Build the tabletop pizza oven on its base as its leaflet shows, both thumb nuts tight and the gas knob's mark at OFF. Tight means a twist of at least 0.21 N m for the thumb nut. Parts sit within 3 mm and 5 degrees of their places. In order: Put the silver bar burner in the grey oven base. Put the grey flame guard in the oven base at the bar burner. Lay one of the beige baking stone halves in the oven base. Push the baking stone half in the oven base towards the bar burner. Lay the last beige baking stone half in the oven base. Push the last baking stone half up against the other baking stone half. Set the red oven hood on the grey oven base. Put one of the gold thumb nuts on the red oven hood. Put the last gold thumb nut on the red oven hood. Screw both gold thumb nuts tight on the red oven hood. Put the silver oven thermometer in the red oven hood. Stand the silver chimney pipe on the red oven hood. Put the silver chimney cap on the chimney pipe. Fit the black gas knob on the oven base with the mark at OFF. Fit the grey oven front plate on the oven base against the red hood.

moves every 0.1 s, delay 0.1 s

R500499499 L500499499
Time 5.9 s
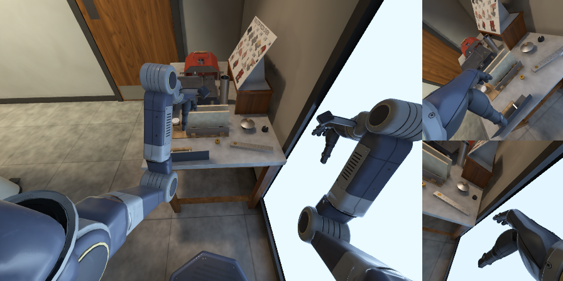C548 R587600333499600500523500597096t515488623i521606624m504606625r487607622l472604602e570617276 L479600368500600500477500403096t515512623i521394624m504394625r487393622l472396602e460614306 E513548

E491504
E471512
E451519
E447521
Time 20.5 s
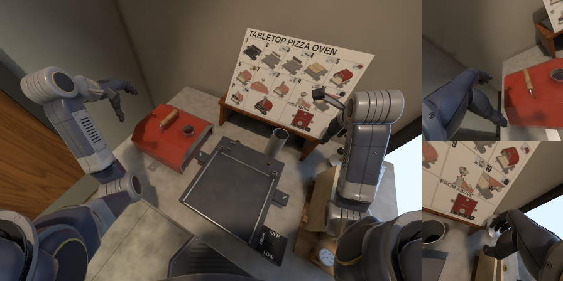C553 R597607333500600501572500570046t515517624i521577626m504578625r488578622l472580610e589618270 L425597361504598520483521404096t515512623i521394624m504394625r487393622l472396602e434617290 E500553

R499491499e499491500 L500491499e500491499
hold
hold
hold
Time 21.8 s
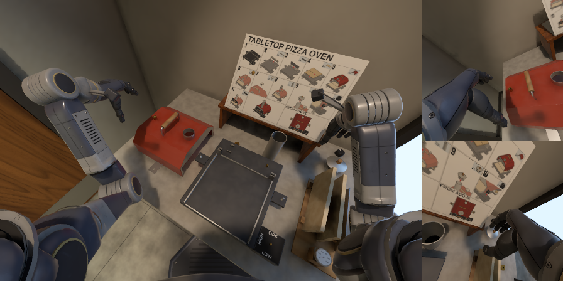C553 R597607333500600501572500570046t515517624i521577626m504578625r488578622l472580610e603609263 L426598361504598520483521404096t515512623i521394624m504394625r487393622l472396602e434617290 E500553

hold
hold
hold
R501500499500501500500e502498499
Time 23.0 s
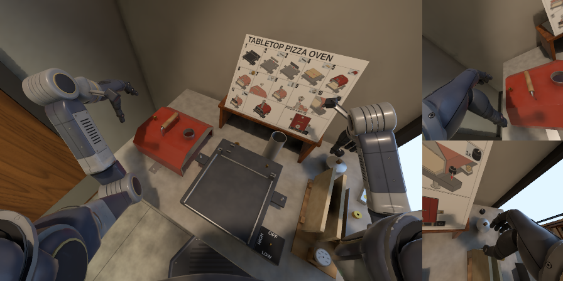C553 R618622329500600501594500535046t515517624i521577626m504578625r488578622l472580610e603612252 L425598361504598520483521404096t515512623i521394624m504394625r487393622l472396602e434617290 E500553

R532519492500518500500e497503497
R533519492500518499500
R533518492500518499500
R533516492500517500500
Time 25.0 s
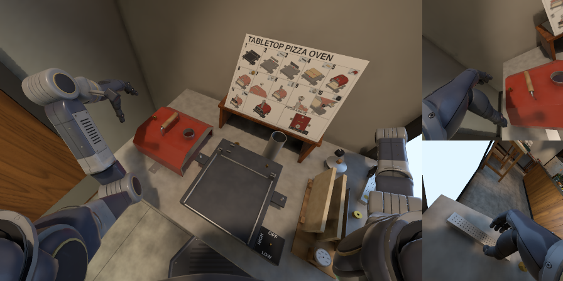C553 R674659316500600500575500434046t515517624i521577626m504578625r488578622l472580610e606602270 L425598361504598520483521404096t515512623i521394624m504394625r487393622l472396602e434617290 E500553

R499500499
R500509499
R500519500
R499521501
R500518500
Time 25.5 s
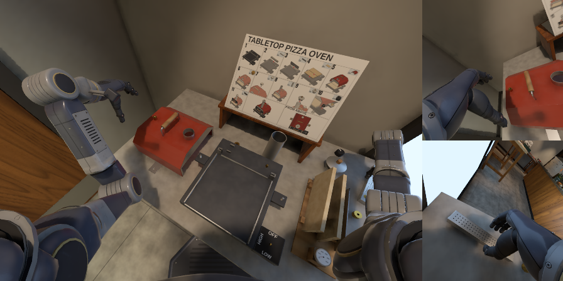C553 R674666317500600500575500434046t515517624i521577626m504578625r488578622l472580610e605602273 L425598361504598520483521404096t515512623i521394624m504394625r487393622l472396602e434617289 E500553

R500510499
R499502499
hold
hold
hold
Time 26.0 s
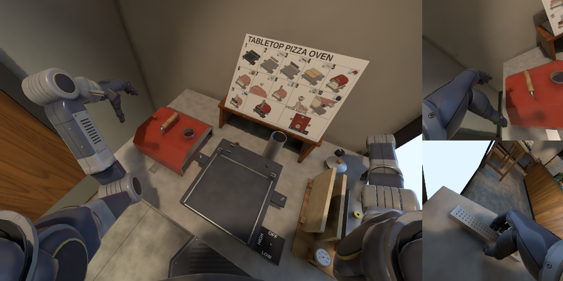C553 R674669317500600500575500434046t515517624i521577626m504578625r488578622l472580610e604601274 L425598361504598520483521404096t515512623i521394624m504394625r487393622l472396602e434617289 E500553

hold
hold
R499498500
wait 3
Rt500505500i500494500m500495500r500495500l500497500
hold
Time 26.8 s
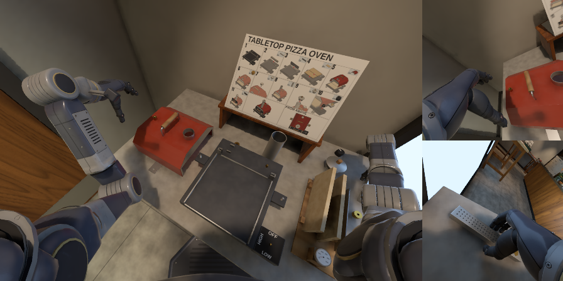C553 R674669317500600500575500434041t515519624i521574626m504575625r488576622l472578610e604601275 L425598361504598520483521404096t515512623i521394624m504394625r487393622l472396602e434617289 E500553

Ri500494500m500495500r500495500l500497500
Rt500504500i500494500m500495500r500495500l500497500
Rt500504500i500494500m500495500r500495500l500496500
Rt500504500i500494500m500495500r500495500
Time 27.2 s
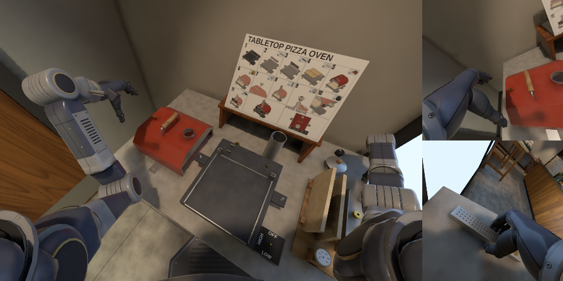C553 R674669317500600500575500434031t515523624i521569626m504570625r488570622l472575610e604601275 L425598361504598520483521404096t515512623i521394624m504394625r487393622l472396602e434617289 E500553

Rt500504500i500499500m500495500r500495500l500496500
Rt500501500m500495500r500495500l500496500
Ri500496499m500499500r500493500l500494500
R498499499t500510498i500491498m500498499r500496499l500491500
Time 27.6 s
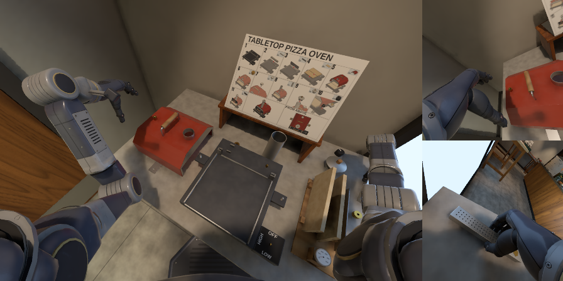C553 R674669317500600500575500434028t515524625i521567626m504566626r487565622l472569610e604601275 L425598361504598520483521404096t515512623i521394624m504394625r487393622l472396602e434617290 E500553

Rt501520495i500488497m500496498
Rt502527492i499486496m500494498r500497499
R499493498i499487496m500495498
R499484498i499485496m500494498l500498500
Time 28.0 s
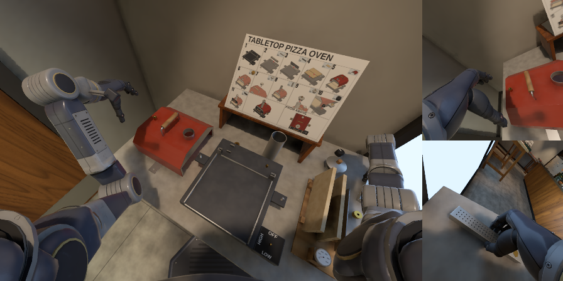C553 R674669317500600500575500434024t516526624i521566626m504565625r487564622l472562610e604602274 L425598361504598520483521404096t515512623i521394624m504394625r487393622l472396602e434617289 E500553

R502475495e508499488
R506469489i500484495r501496499e510498484
R511468481e509498482
R517472472e509498479
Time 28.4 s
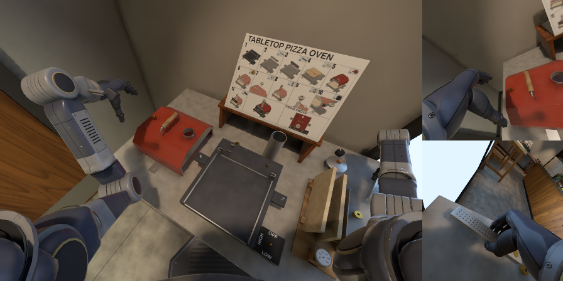C553 R676657313500600500575500434024t516526625i521565626m504565625r488564622l472560610e608601267 L425597361504598520483521404096t515512623i521394624m504394625r487393622l472396602e434617290 E500553

R521476466e509498477
R522477464e509497477
R522477464e508496478
R521476463e508494479
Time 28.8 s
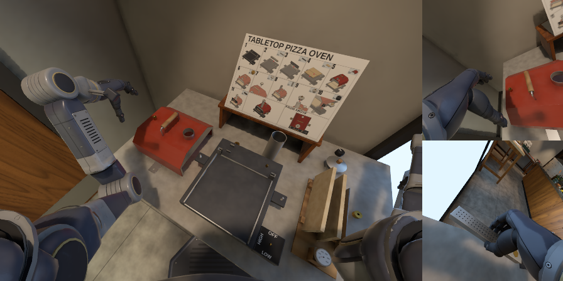C553 R687646295500600501575500434024t516526625i522565626m504565625r488564622l472560610e612600257 L425597361504598520483521404096t515512623i521394624m504394625r487393622l472396602e434617290 E500553

R519477466e507493482
R516479471e506493486
R513482477e505493489
R510485482
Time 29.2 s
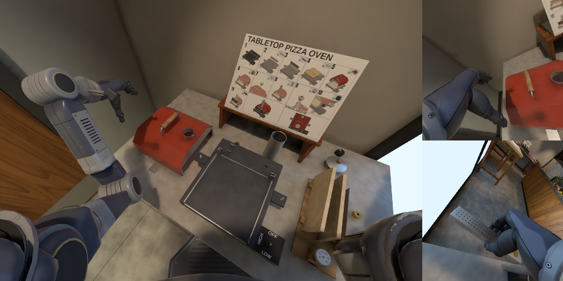C553 R694638285500600501575500434024t516526625i522565626m504565625r488564622l472560610e615598250 L425597361504598520483521404096t515512623i521394624m504394625r487393622l472396602e434617290 E500553

R506490488
hold
hold
R499498499
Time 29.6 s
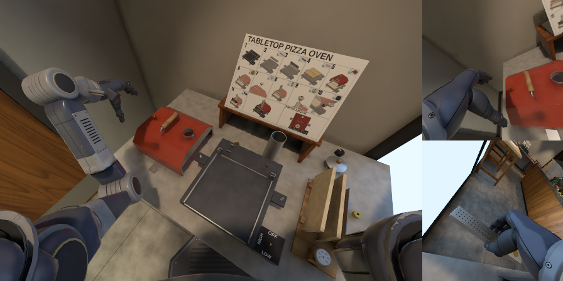C553 R696636282500600500575500434024t516526625i522565626m504565625r488564622l472560610e615597248 L425598361504598520483521404096t515512623i521394624m504394625r487393622l472396602e434617290 E500553

hold
B499502500
B497510500
B494521499
B490532499
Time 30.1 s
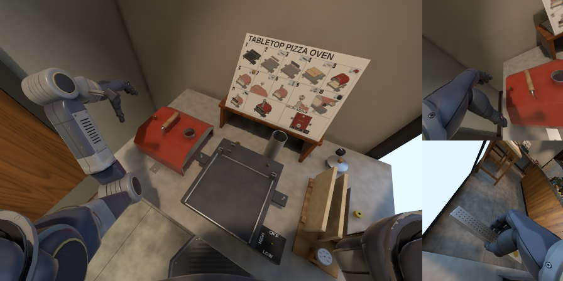C553 R695637282500600500575500434024t516526625i522565626m504565625r488564622l472560610e613597248 L424597361503598520483521404096t515512623i521394624m504394625r487393622l472396602e431617289 E500553

B487542499
B484550499
B482555498
B481559498
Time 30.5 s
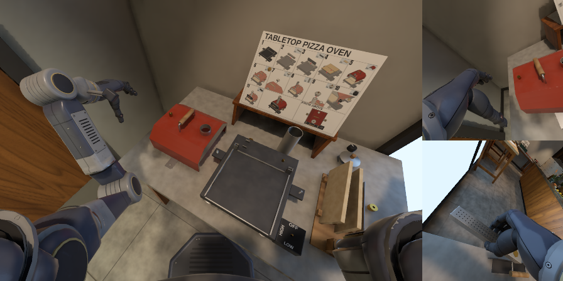C553 R695636281500600500575500434024t516526625i522565626m504565625r488564622l472560610e615597248 L425598361504598520483521404096t515512623i521394624m504394625r487393622l472396602e433617290 E500553

B481561498
B482560498
B482558498
B483553498
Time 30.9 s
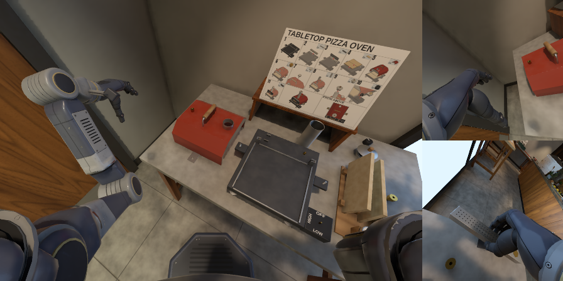C553 R696636282500600500575500434024t516526625i522565626m504565625r488564622l472560610e619597249 L425598361504598520483521404096t515512623i521394624m504394625r487393622l472396602e437617291 E500553

B485547498
B488539499
Rt500525491m501495498r500496498 B491530499
B494519499
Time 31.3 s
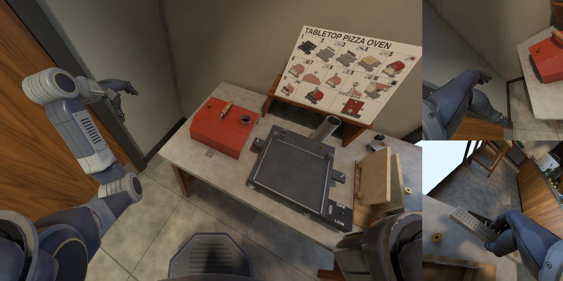C553 R696636282501600500575500434024t516526625i522565626m504565625r488564622l472560610e617597249 L426598361504598520483521404096t515512623i521394624m504394625r487393622l472396602e435617290 E500553

hold
hold
hold
hold
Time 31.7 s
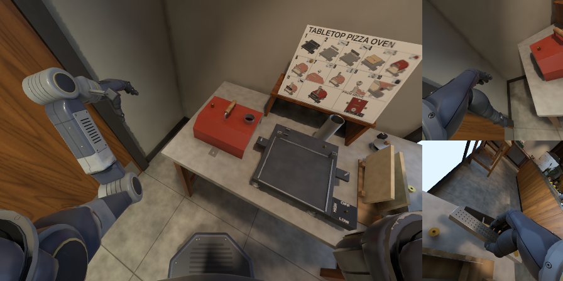C553 R696637282500600500575500434024t515526624i522565626m505565625r487564622l472560610e615597248 L425597361504598520483521404096t515512623i521394624m504394625r487393622l472396602e433617290 E500553

hold
hold
R488494507500495500500
R480493516500489500500
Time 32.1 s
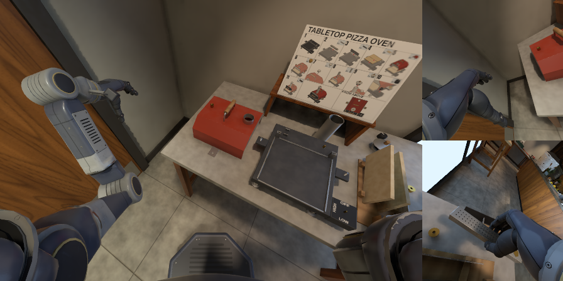C553 R694636283500600500577500436024t515526624i522565626m505565625r487564622l472560610e615598248 L425598361504598520483521404096t515512623i521394624m504394625r487393622l472396602e434617290 E500553

R473490522500485500500
R469487525500483500500
R466488527500481500500
R466490528500481500500e494509496
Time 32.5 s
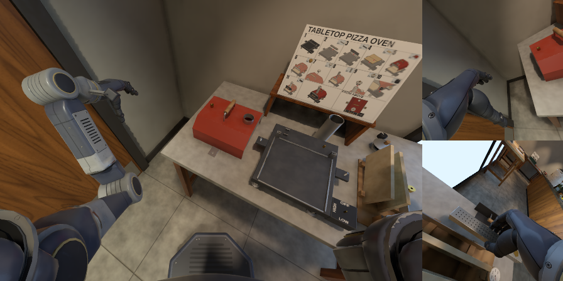C553 R679631296501600500592499461024t515526624i522565626m505565625r487564622l472560610e611604245 L425598361504598520483521404096t515512623i521394624m504394625r487393622l472396602e434617290 E500553

R467491528500482501500e495506498
R468491527500482501500e495505501
R467492529501482501500e495505502
R466493529501482500500e496505504
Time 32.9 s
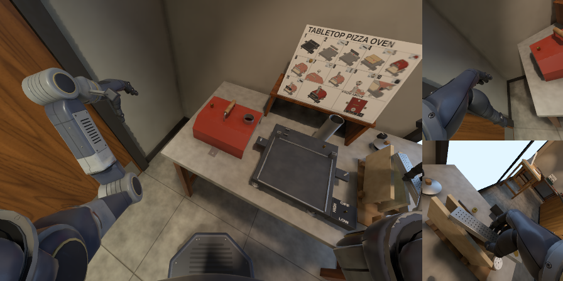C553 R667628307500600501599500484024t515526624i522565626m505565625r487564622l472560610e609607245 L425598361504598520483521404096t515512623i521394624m504394625r487393622l472396602e434617290 E500553

R466495528500481500500e497504505
R467495528500482500500e497503506 L499499499
R468495529500482500500e498501508
R468495529500482500500t502525492r501497499e500500509
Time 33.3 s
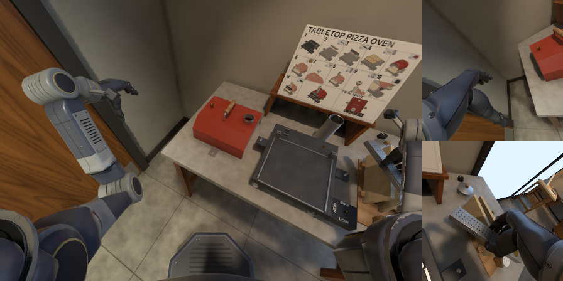C553 R651627322500600500599500516024t515526624i522565626m505565625r487564622l472560610e607608247 L426598361504598520483521404096t515512623i521394624m504394625r487393622l472396602e434617290 E500553

R468494529500482501500e500499510
R467494530501481501500e500498511
R467495529501481500500e500498511
R466497528500482500500e500498513
